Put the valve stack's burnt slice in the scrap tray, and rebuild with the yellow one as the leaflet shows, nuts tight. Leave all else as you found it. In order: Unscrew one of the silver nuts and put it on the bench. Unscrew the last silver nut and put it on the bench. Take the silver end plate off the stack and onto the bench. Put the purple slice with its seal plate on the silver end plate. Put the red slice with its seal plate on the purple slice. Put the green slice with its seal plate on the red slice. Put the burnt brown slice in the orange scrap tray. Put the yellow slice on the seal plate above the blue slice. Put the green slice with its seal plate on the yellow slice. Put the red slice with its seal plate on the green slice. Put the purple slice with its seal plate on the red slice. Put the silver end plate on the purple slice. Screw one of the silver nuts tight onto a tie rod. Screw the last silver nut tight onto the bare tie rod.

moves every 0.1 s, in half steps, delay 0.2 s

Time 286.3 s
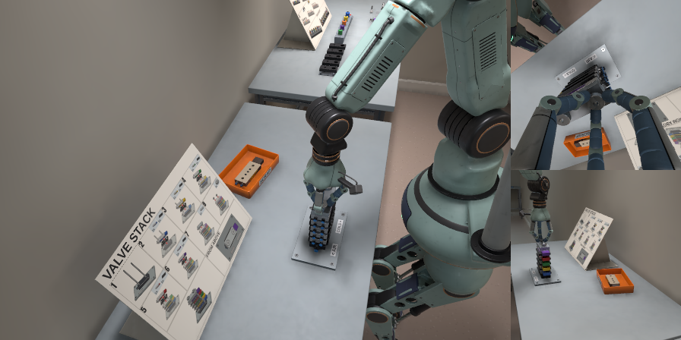C543 R523676404500600500400500508021t500482646i516509646m483510646e580552423

R502498501500618500500t500513494i483493491m517488490
R502498501500620500500
R502500501502616501500
R502500501502618501500
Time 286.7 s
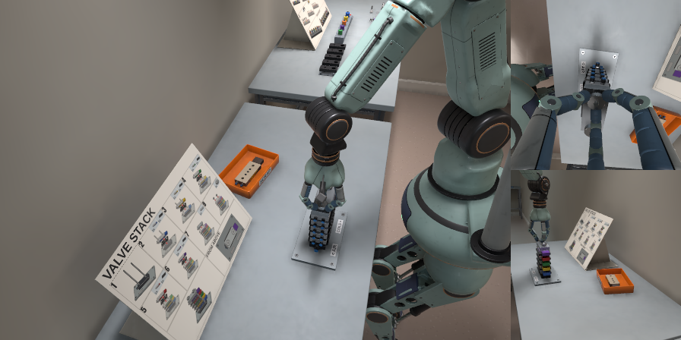C543 R523676404500600500442501581022t500482646i517509646m484509646e580552423

R502498501502616501500
R502500501502620501500
R502500501500618500500
R502498501500618500500
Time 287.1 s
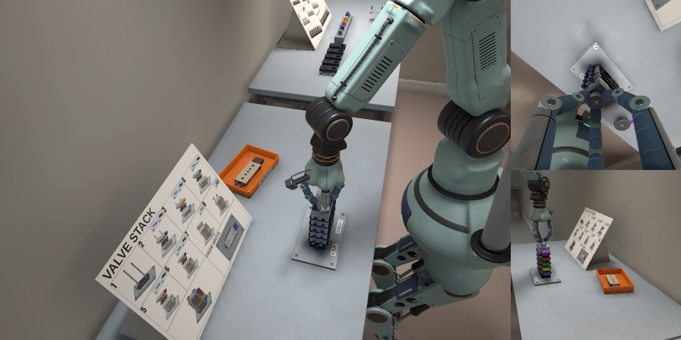C543 R523676404500600500527500596021t500482646i517509646m483509646e580552423

R502500501503612499500
R503500499503570499500
R503498499500524500500
hold
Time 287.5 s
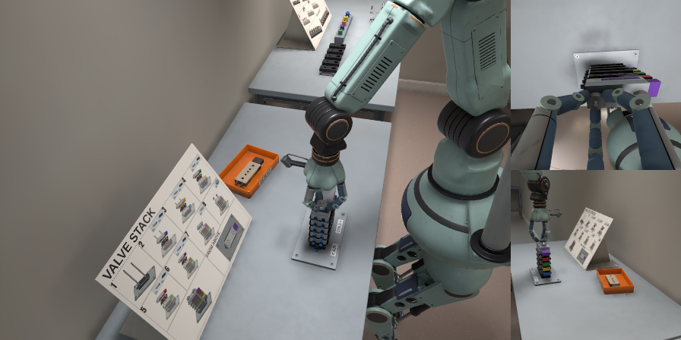C543 R523676404500600500584500554021t500482646i517509646m483509646e580552423

Ri482493491m517490490
R502500501500496500500t500510496i486495494m513493493
R502500501500488500500t500503499i495498498m505497498
R503498499500472500500t500499500i501500500m499500500
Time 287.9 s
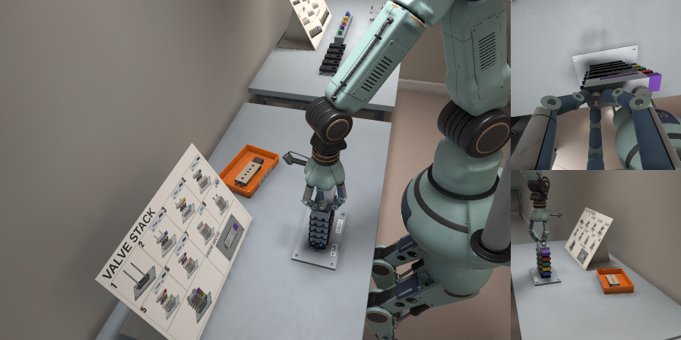C543 R523676404500600500585500553022t500482646i517509646m483509646e580552423

R503500499500436500500t500497500i503501500m497502500
R500500500500400500500t500496500i504502500m496503500
R500500500500384500500
R500500500498380499500
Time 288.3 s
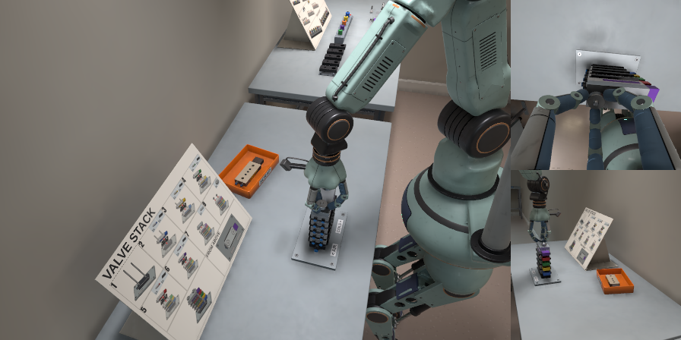C543 R523676404500600500554500584028t500478647i520511646m481510646e580552423

R500500500498382499500t500498500m499501500
R500500500498382499500
R500500500498382499500
R500500500500382500500m499501500
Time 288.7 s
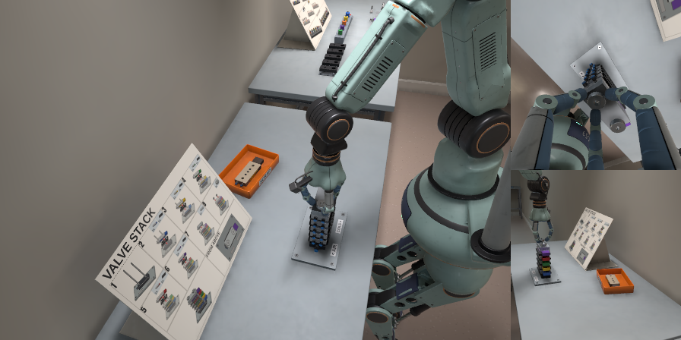C543 R523676404500600500468500595033t500475647i521512646m479512646e580552423

R500500500500380500500
R500500500498382499500i501501500
R500500500498382499500
R500500500498382499500
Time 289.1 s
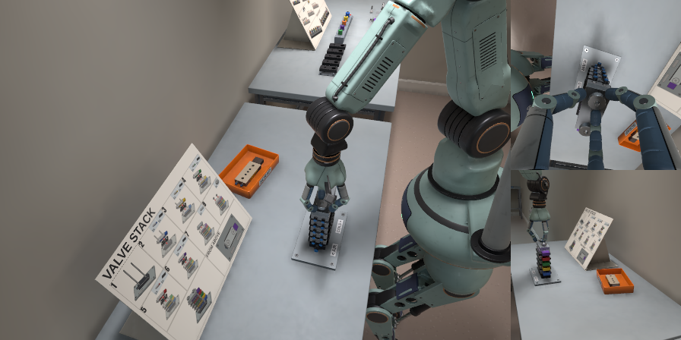C543 R523676404500600500406500535034t500475647i522512646m478513646e580552423

R500500500498380499500
R500500500498380499500
R500500500499382502500
R500500500499382502500
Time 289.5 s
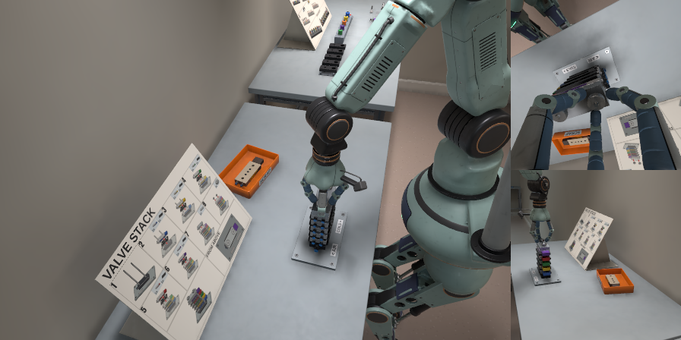C543 R523676404501600500414500449035t500475647i522513646m478513646e580552423

R500500500500382500500
R498500499498382499500
R498500499498380499500
R500500500500382500500
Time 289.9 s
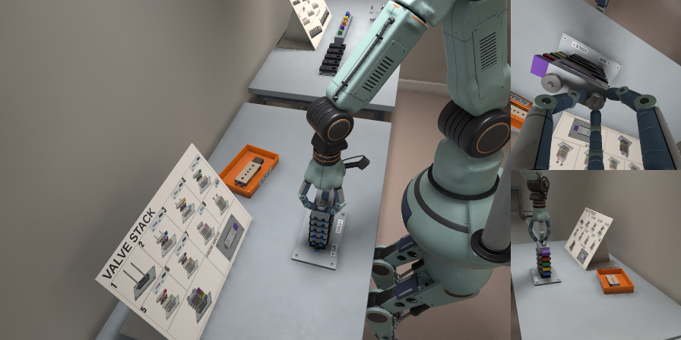C543 R523676404500600500485500401035t500475647i522513646m478513646e580552423

R502500501500382500500
R500500500500382500500
R500500500498382499500
R500500500498382499500
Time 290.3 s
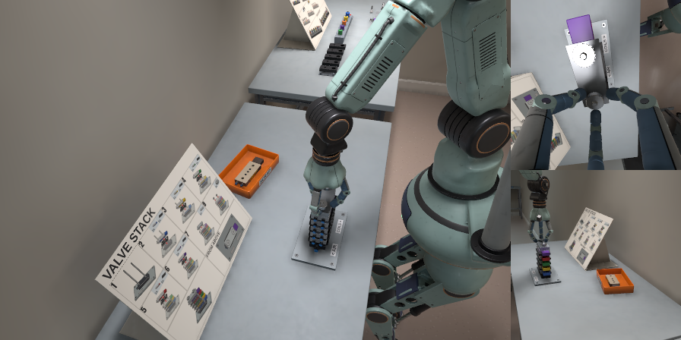C543 R523676404500600500567500426035t500475647i522513646m478513646e580552423

R500500500497382501500
R500500500499388502500
R500500500500428500500
R500500500500476500500
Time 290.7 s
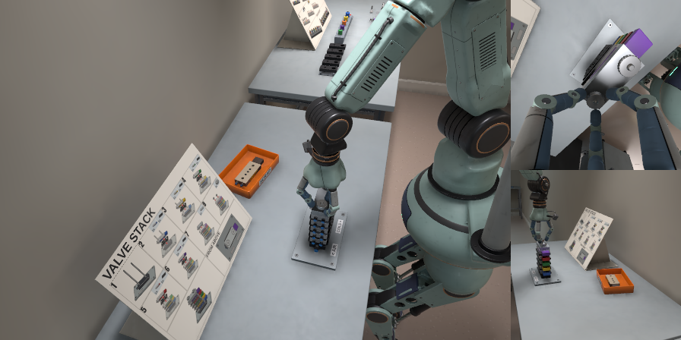C543 R523676404500600500600500503035t500475647i522513646m478513646e580552423

hold
hold
R500500500500504500500t500506500i496498500m504498500
R500500500500506500500
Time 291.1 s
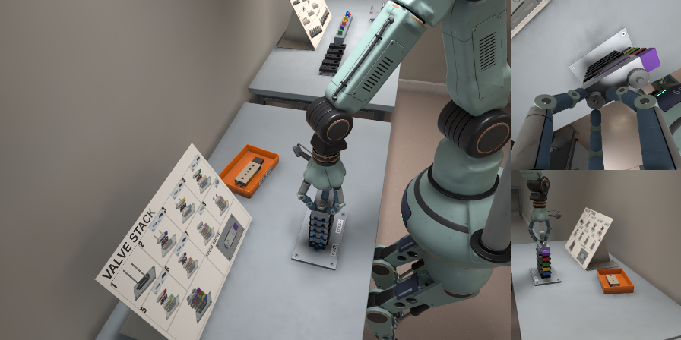C543 R523676404500600500599500514035t500475647i522513646m478513646e580552423

R500500500500508500500t500506500i496498500m504498500
R500500500500514500500t500501499i496498500m504498500
R502500501500524500500t500500499i496498500m504498500
R502500501500536500500i500499500m504498500
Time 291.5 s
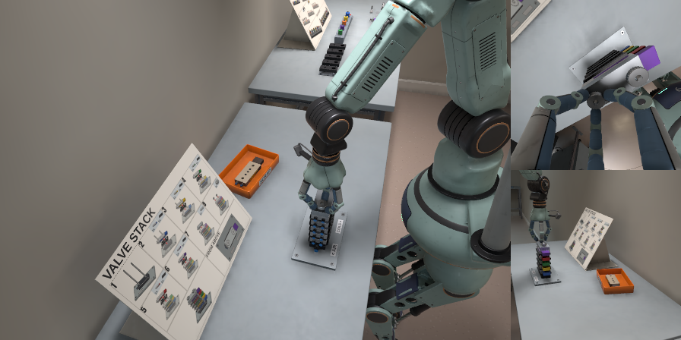C543 R523676404500600500600500507026t500479647i518511647m482510647e580552423

R500500500500556500500t500507497i494496497m506496497
R500500500500572500500t500518492i481490489m518489489
R500500500501578498500t500526486i471484480m527484480
R500500500503578499500t500521490i477487485m521486486
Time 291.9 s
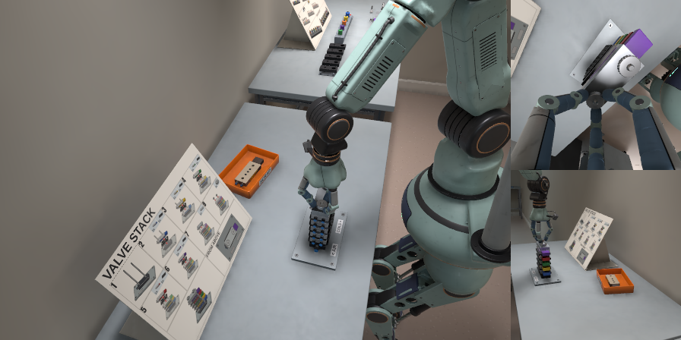C543 R523676404500600499595500468022t500480646i517509646m485509646e580552423

R502498501502578501500t500521489i476486484m522486485
R502498501500580500500t500523487i473484481m524484482
R502500501500580500500t500521489i476486484m521485485
R502498501500580500500t500523487i473484481m524484482
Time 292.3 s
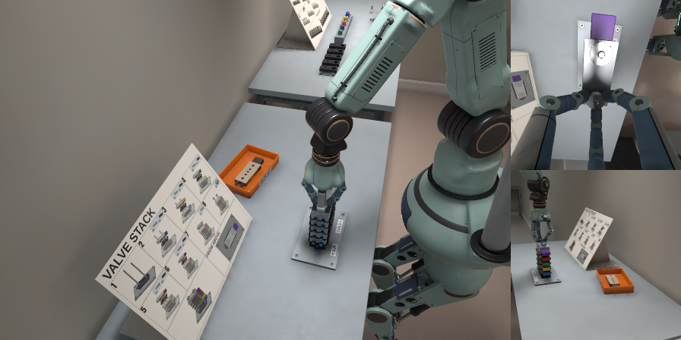C543 R523676404500600500561500421021t500481646i516510646m485509645e580552423

R502498501500578500500t500525486i471482478m527482479
R502498501501578498500t500527485i470482477m528481478
R504498501501580498500
R504498501500580500500
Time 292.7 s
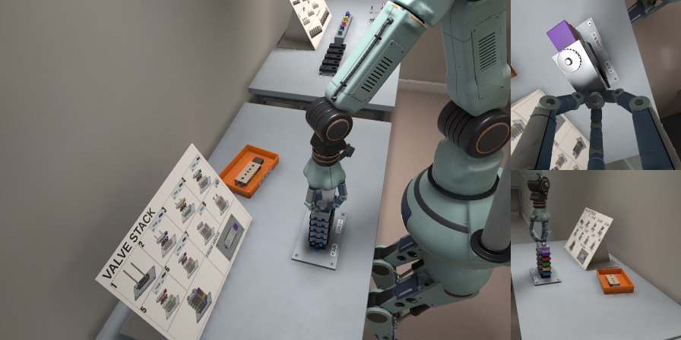C543 R523677404500600500499500400020t500481646i516510646m486509645e580552423

R504498499502580501500i470481477
R503498499501580498500
R503498499501578498500
R503498499500578500500
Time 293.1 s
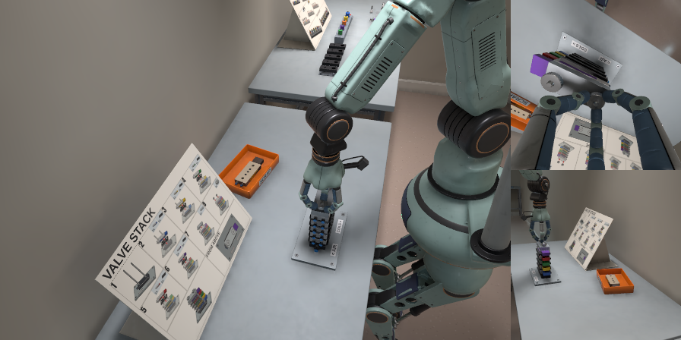C543 R523677404500600500449500414020t500482646i516510646m485509645e580552423

R504498499500566500500
R503498499500552500500
R503498499500534500500
R503498499500520500500
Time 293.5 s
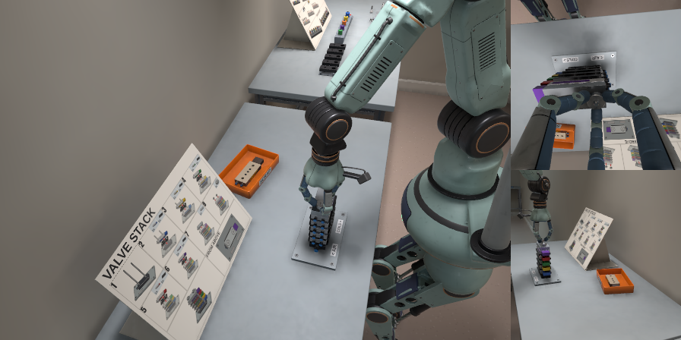C543 R523677404500600500414500448020t500482646i516510646m486510645e580552423

R503498499500516500500
R503498497500516500500m527479478
R503498497500516500500
R503498499500516500500
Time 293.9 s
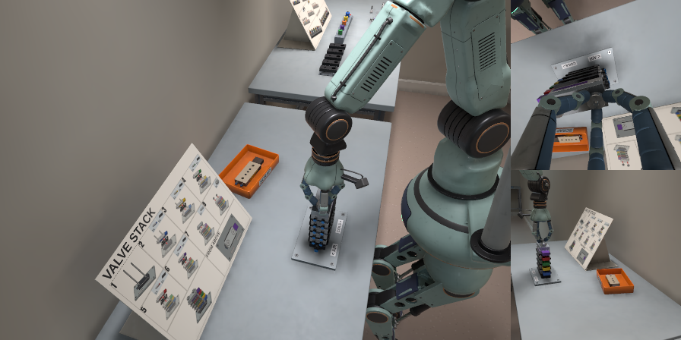C543 R523677404500600500407500462020t500482646i516510646m486510645e580552423

R503498499500514500500
R503498499500514500500
R503498499500516500500
R503498497500516500500
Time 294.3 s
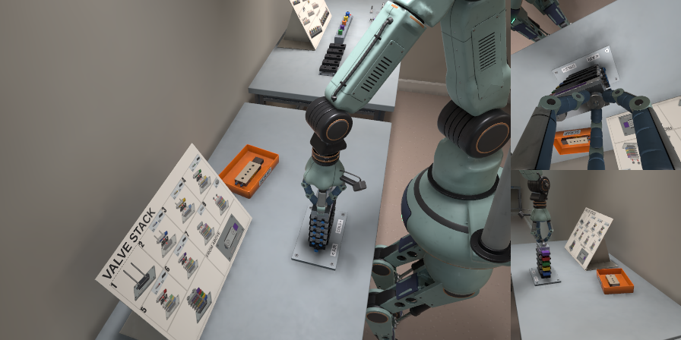C543 R523677404500600500404500471020t500482646i516510646m486510645e580552423

R503498497501514498500
R503498499501516498500
R503498499500528500500
R503498497500540500500
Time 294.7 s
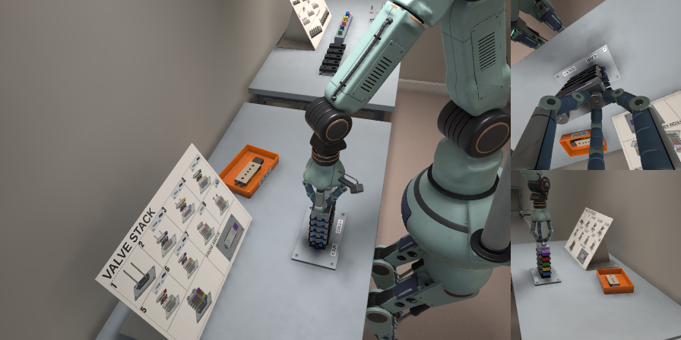C543 R523677404500600500401500486020t500482646i516510646m486510645e580552423

R503498499500544500500
R503498499500546500500i470480476m527478477
R503498497500546500500
R501498496500546500500
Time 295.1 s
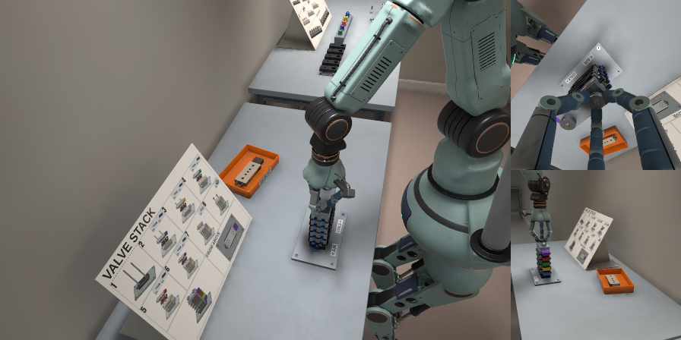C543 R523677404500600500401500515020t500482646i516510646m486510645e580552423

R501498498500546500500
R501498498502546501500
R501498496502546501500
R501498496500546500500i469481476m526478478
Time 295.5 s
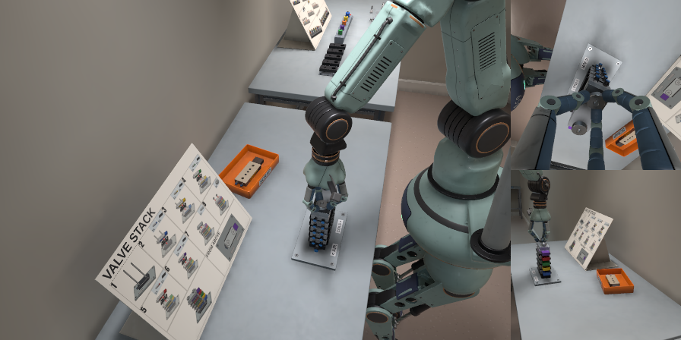C543 R523677404500600500412500547020t500482646i517509646m486509645e580552423

R501498498500546500500
R501498498500544500500
R501498496500534500500
R501498498500522500500
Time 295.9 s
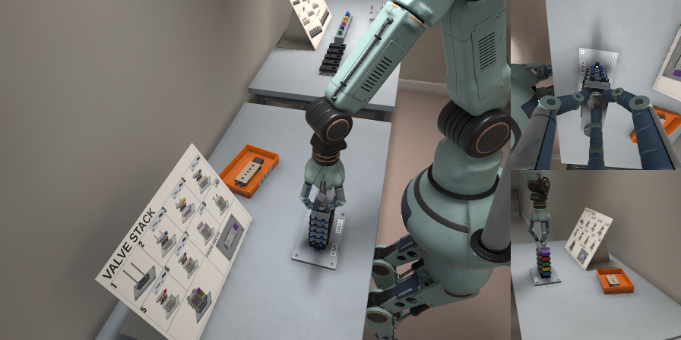C543 R523677404500600500432500573020t500482646i517509646m486509645e580552423

R501498498500518500500
R501498496500516500500
R499498497500516500500
R499498497500516500500t501526485i468483476m525477478
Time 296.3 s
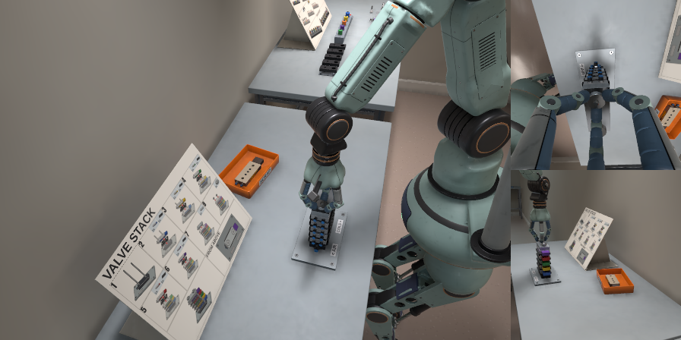C543 R523677404500600500443500582020t500482646i517509646m486509645e580552423

R499498496500516500500
R500500500500498500500
hold
Rt501526485i467484476m524478479
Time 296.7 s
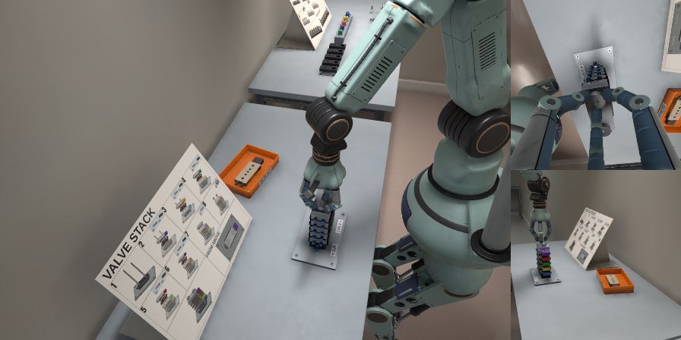C543 R523677404500600500449500586020t500481646i518508646m487508645e580552423

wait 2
Rt501522489i472486482m521484485
Rt500509496i488494494m508492495
Rt500499500i501500500m499500500
Rt500497500i502501500m498501500
Rt500495500i503502500m496502500
Rt500493500i506505500m492504500
Rt500494500i505505500m491504500
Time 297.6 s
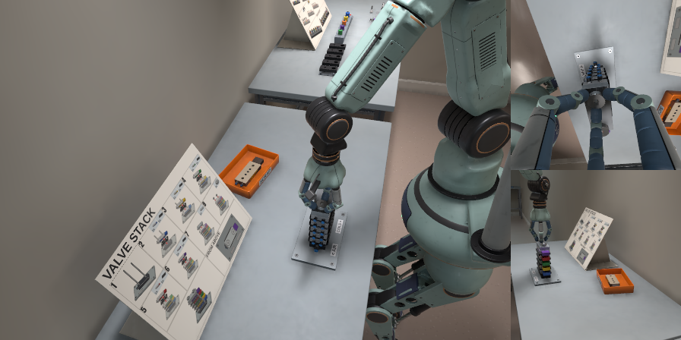C543 R523677404500600500447500585026t500478647i520509646m484510646e580552423

Ri502503500m494503501
Rt500499500
hold
hold
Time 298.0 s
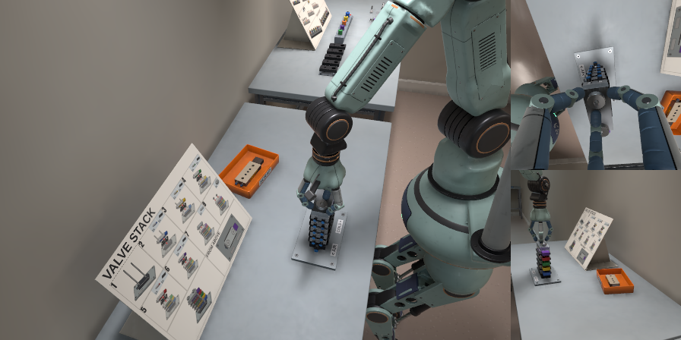C543 R523677404500600500448500585040t500472647i524514646m476514646e580552423

R500484500t500489500i510506500m491505500
R500464500t500477500i520512500m480511500
R504442499t500477500i520512500m480511500
R510426501m486508500
R525416507
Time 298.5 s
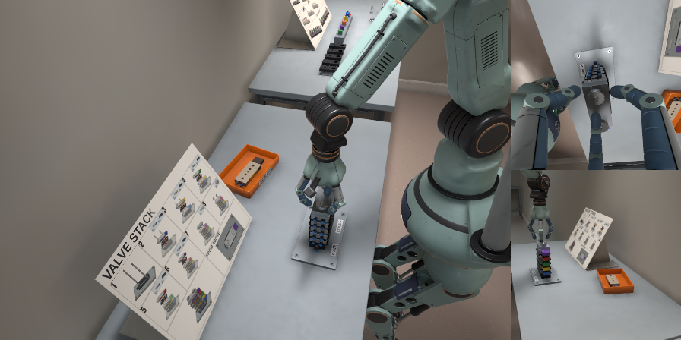C543 R524671404500600500448500585069t500456647i536521647m464521647e585550425

R542416513
R552418514
R550428514
R539446510
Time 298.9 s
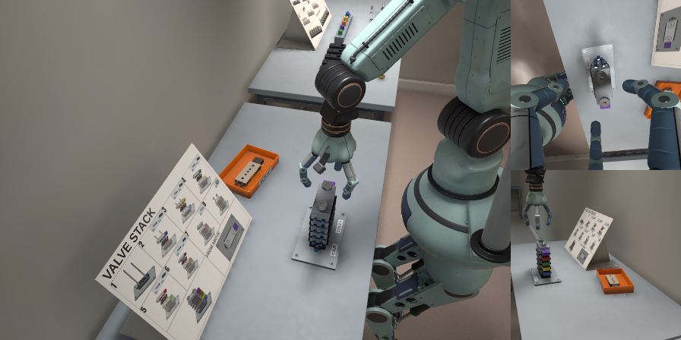C543 R530654406500600500447500585090t500447647i545526646m454526647e603546430

R523466506
R509484503
R502496501
hold
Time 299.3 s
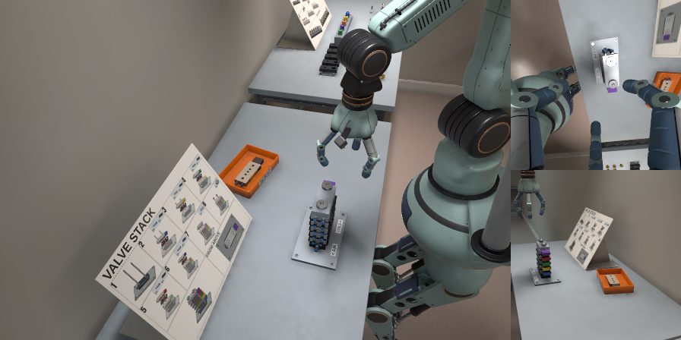C543 R538643408500600500447500585090t500447647i546527646m454526647e613546433

hold
hold
hold
hold
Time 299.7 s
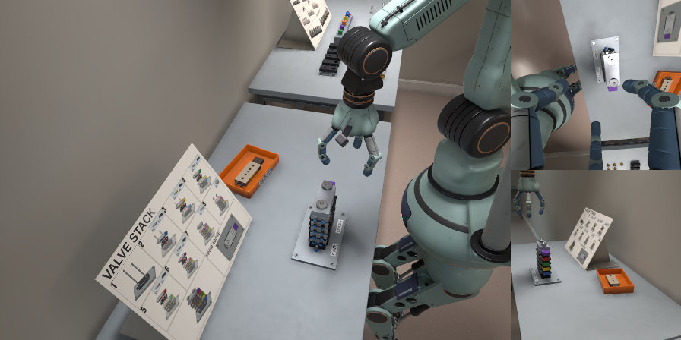C543 R538643408500600500448500585090t500447647i546527646m454526647e613546433

hold
hold
hold
hold
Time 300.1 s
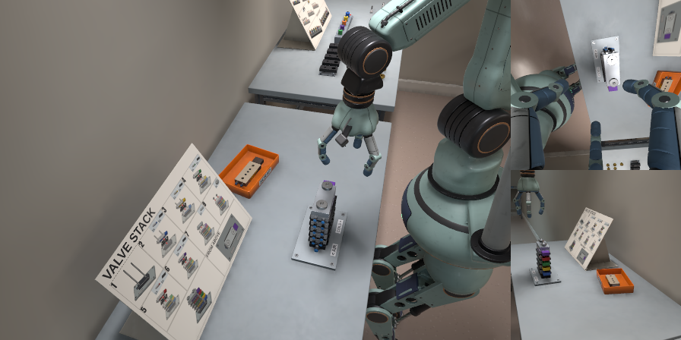C543 R538643408500600500448500585090t500447647i546527646m454526647e613546433

hold
hold
hold
hold
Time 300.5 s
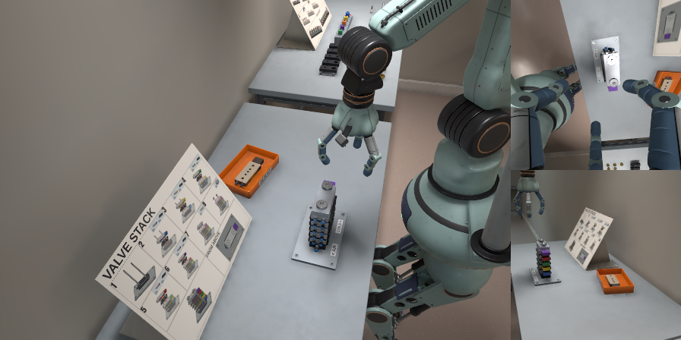C543 R538643408500600500448500585090t500447647i546527646m454526647e613546433

done
